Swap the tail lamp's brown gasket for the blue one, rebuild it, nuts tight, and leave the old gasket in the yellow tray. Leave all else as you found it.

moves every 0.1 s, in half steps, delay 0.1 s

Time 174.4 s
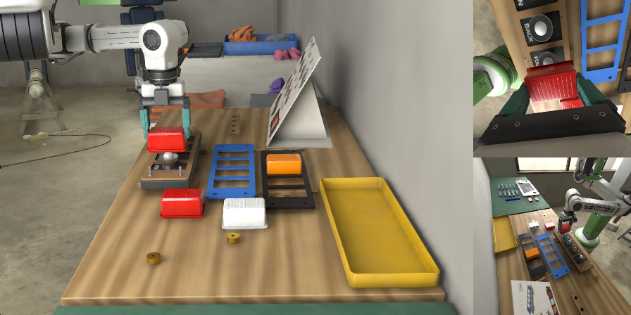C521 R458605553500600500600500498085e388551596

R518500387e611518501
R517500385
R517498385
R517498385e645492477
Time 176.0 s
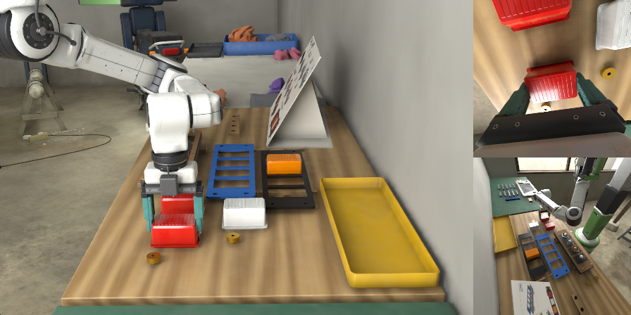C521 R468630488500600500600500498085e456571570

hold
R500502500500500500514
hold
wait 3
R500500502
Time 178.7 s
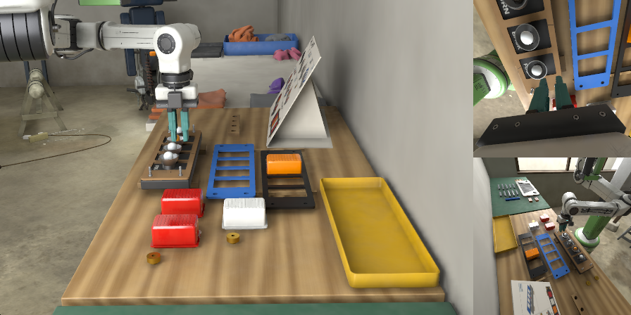C521 R461608566500600500600500498017e382547596

R431506582e407486476
R429516574e410488473
R442528556e432504474
R464538531e463520481
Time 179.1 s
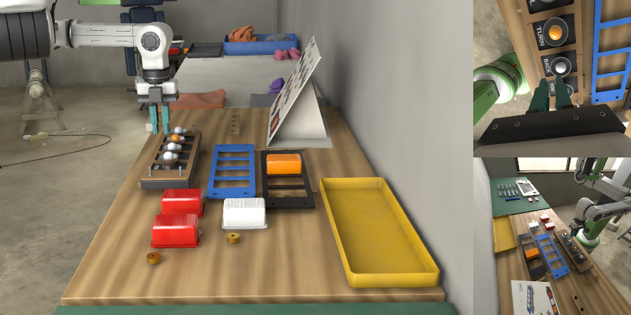C521 R447610582500600500600500498017e364546591

R485534511e486518490
R495518503
hold
hold
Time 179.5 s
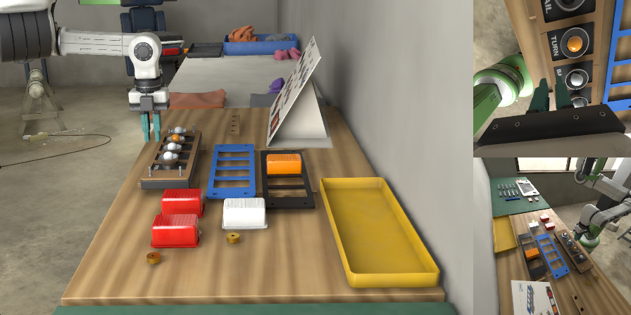C521 R444615585500600500600500498017e362548589

hold
R500514500500498500500
R500532500
R500542500
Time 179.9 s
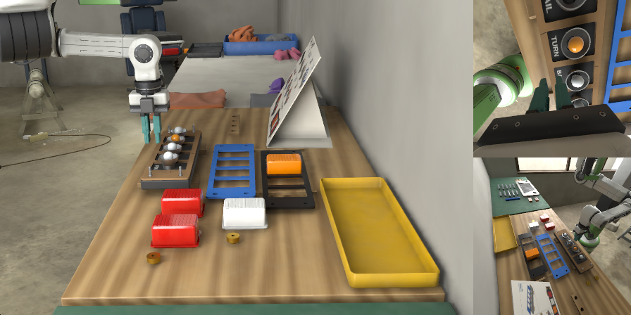C521 R444620585500600500600500499017e362550589

R500540500
R500532500
R500522498
R500512498
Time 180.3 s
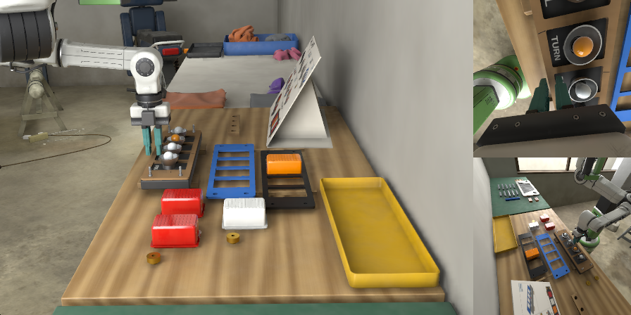C521 R444626585500600500600500499017e362554588

hold
hold
R500498500500500500483
hold
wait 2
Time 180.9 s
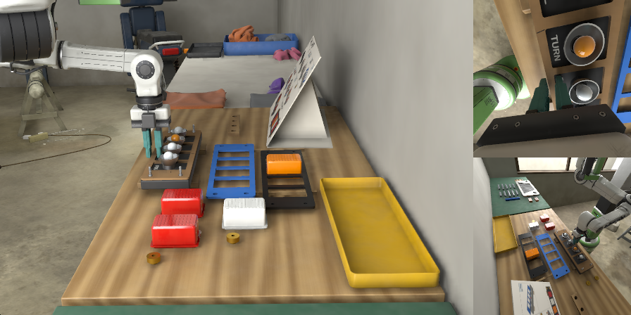C521 R444626585500600500600500499013e362555588

hold
hold
R500498500
R500490500
R500480500
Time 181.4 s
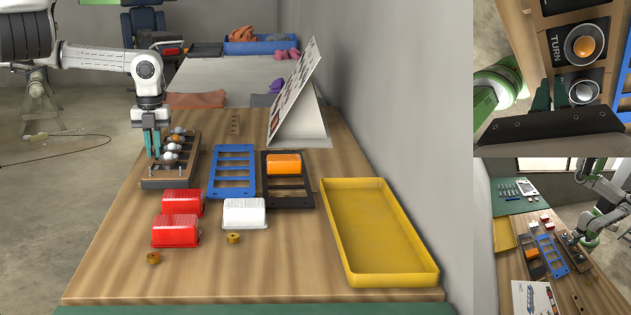C521 R444626585500600500600500499012e363554588

R500474500
R500474500
R500474500
R500472500
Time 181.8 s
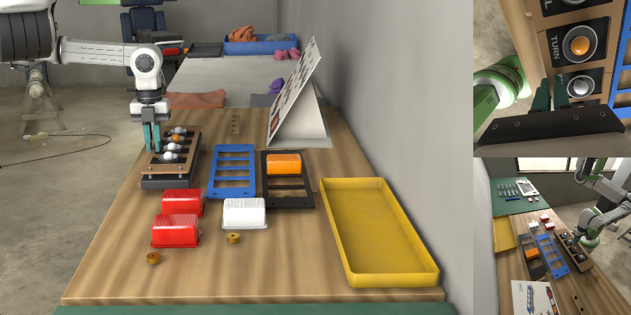C521 R444621585500600500600500499012e362551589

R500462500
R500456500
R500470500
hold
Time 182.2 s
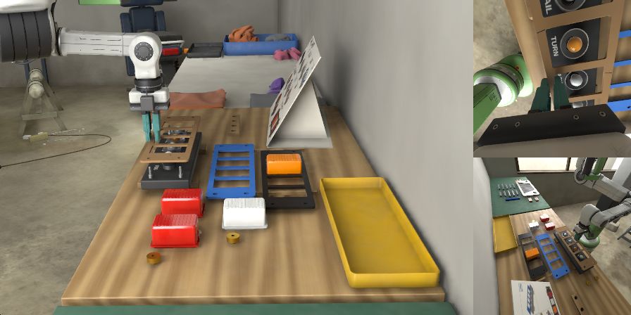C521 R444613585500600500600500499012e362547590

R500498500
hold
hold
R521496482
R544494461
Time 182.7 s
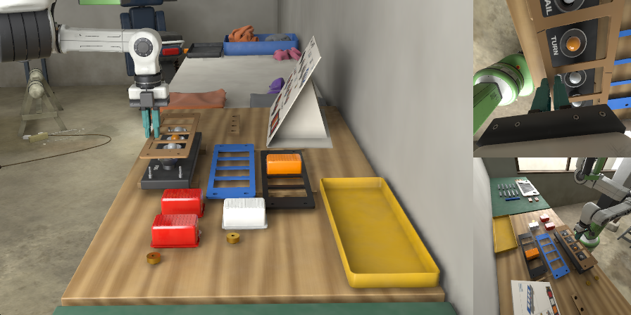C521 R445612584500600500600500499012e363548590

R565494441e576502528
R575496434e594506528
R583498427e607510525
R583500427
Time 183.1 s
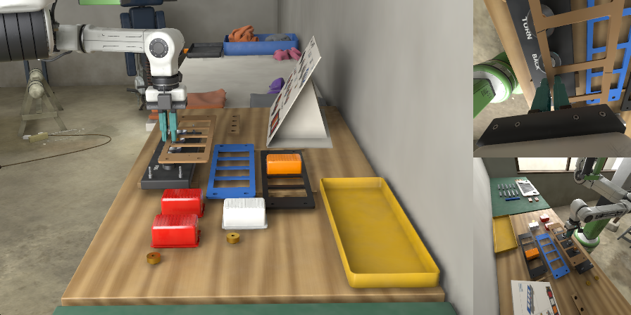C521 R461612570500600500600500499012e383549596

R583498427
R583498427
R583500427
R583500427
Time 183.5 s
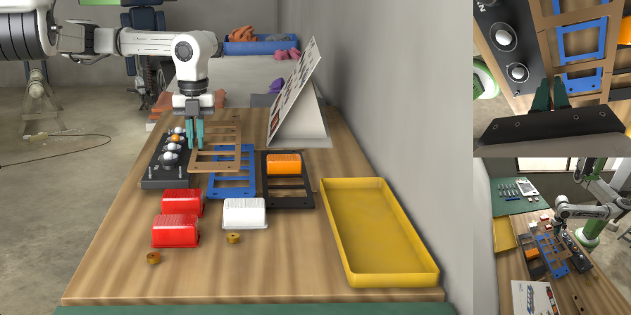C521 R481612553500600500600500499012e408552597

R583498427e616504480
R583498427500502498500e613500473
R583498427e609502466
R581500427e604504459
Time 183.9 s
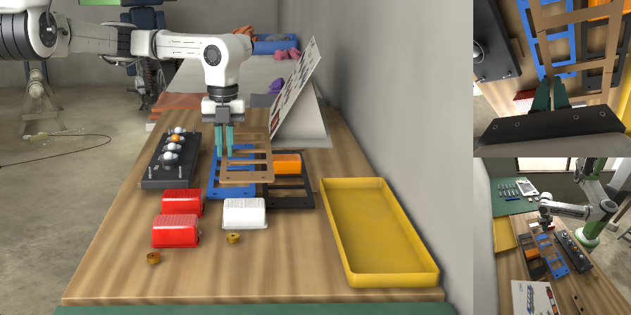C521 R496612540500600500600500498012e432553591

R581500429e602504450
R583500429e597500447
R583498427e592498442
R583498427e589498435
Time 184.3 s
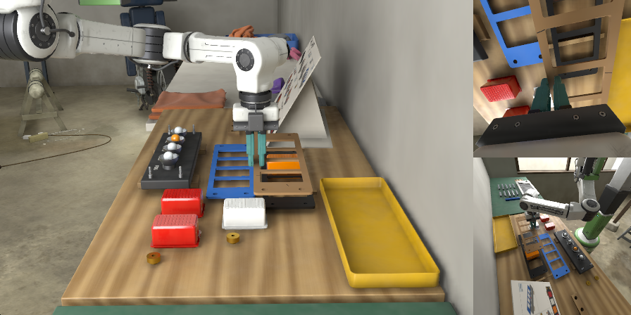C521 R514612524500600500600500498012e453553580

R583500429e584496431
R583500429e579496426
R583498429e574492423
R583498429e571490416
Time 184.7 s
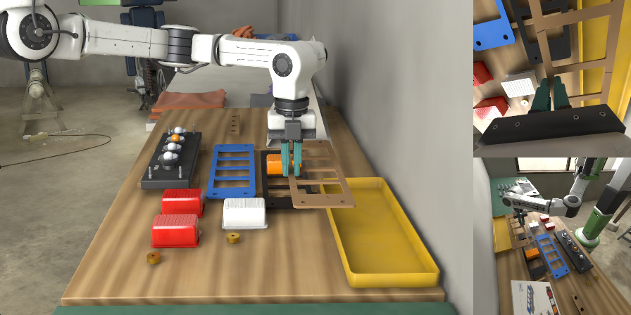C521 R531612509500600500600500498012e470552564

R584500430e566490411
R583506429e559496405
R575524435e552506403
R565544443e540512409
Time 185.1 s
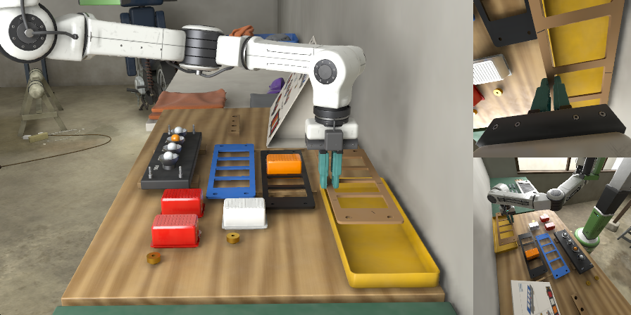C521 R550615492499600500600501498012e483551544

R543556465
R520556486
R506536501
R501512502
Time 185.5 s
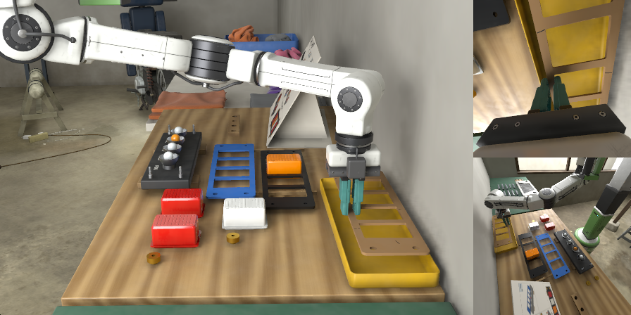C521 R554625489500600500600500498012e486556535

R500500502500500500500
R500500502
hold
hold
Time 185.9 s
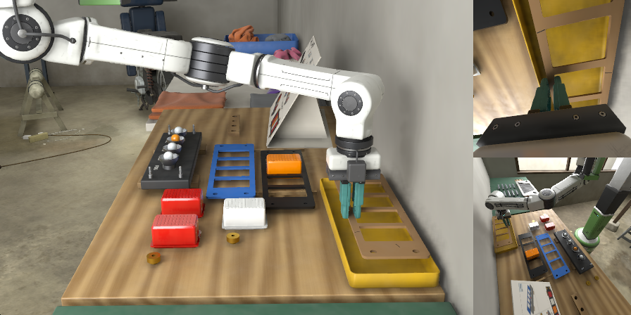C521 R554625489500600500600500498012e486556534

R502516500
R504532499500498500500
R504542499
R502538500
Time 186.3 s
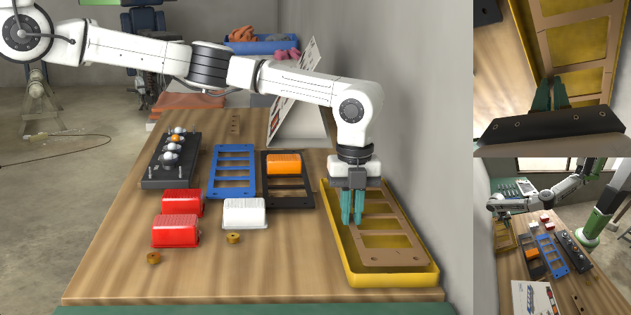C521 R555630489500600500600500499012e486559532

R500530500
R500518500
R500508500
hold
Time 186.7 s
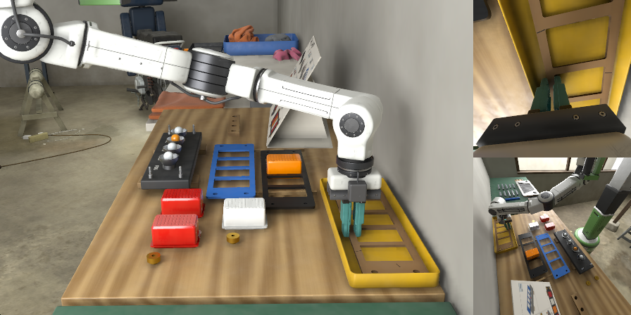C521 R555635489500600500600500499012e485561531

hold
R500502500500500500514
R500502500500500500505
hold
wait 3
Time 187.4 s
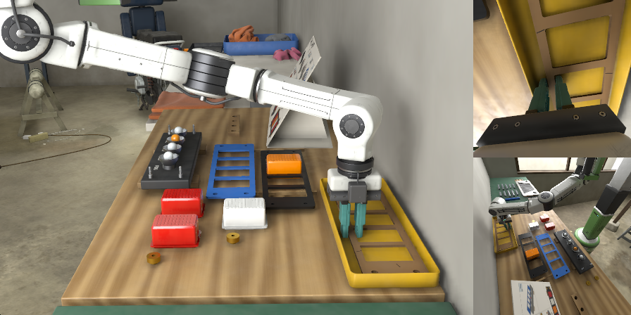C521 R555635489500600500600500499017e485561531

R498484500
R498458500
R497440505e503466523
R489440514
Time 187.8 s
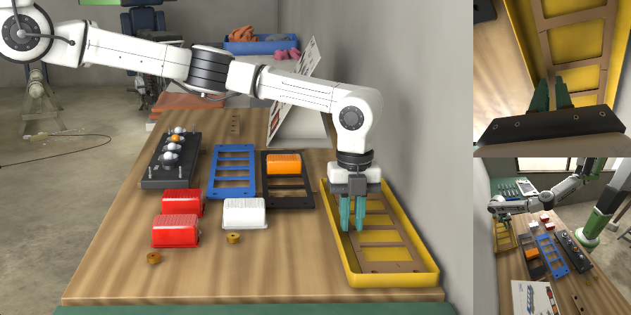C521 R555628489500600500600500499017e486557534

R472452532500500500507
R452466556
R437480576
R431490584500500502500e444502598
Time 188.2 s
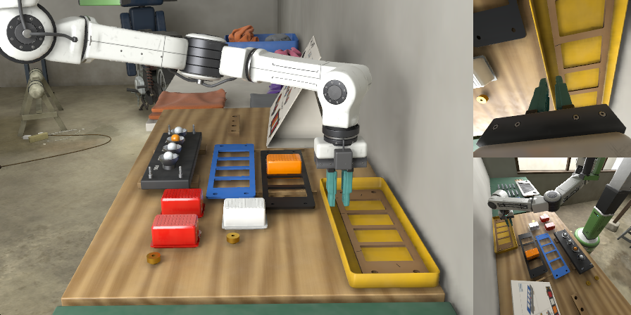C521 R546620500501600500600499499017e479555550

R428498586e437502594
R428500586e432502589
R427502583
R429500584
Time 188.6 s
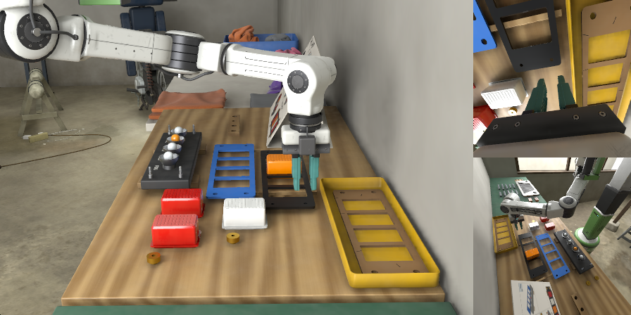C521 R531620518501600500600499499024e465556568

R428500586
R428500586
R428500586e413494562
R429500584
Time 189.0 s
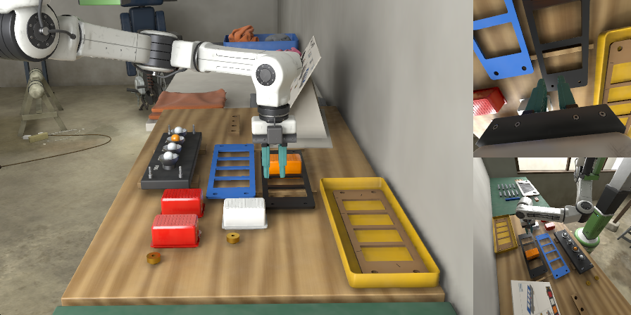C521 R516620536501600500600499499024e447556583

R429500584
R429500584
R428500586500502500500
R428498586
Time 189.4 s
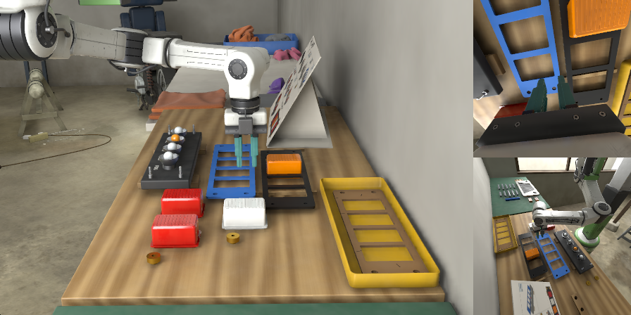C521 R501620554501600500600499498024e427556592

R429502584e408486525
R431510582e411490518
R440520572
R455532551
